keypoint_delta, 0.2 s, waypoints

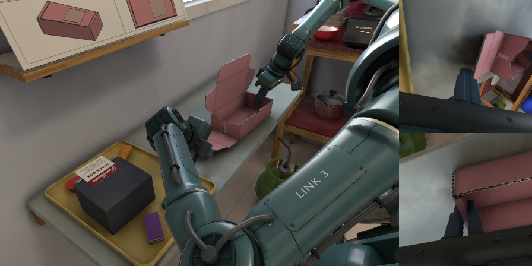R 192 438 809, -32 93 19, -62 -5 -78, 9. L 14 442 541, 41 75 52, 47 -67 58, 0. Base. Camera 475, -1 58 82, 100 2 0

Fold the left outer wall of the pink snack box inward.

R498501496500499501505501509 L502490504500500499500500500
